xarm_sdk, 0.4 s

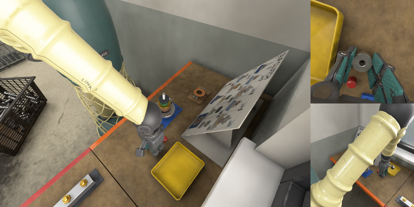R 689 -140 24, 0 0 -100, -100 -3 0, 36. Base. Camera 874 -261 588, -47 40 -79, 71 70 -7
arm.set_servo_cartesian([688.6, -140.4, 24.2, -180.0, -0.1, -88.2])
arm.set_gripper_position(277)
base.move(0.0, 0.0, 0.0)

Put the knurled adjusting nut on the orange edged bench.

arm.set_servo_cartesian([689.3, -140.1, 21.5, -180.0, -0.1, -88.2])
arm.set_gripper_position(0)
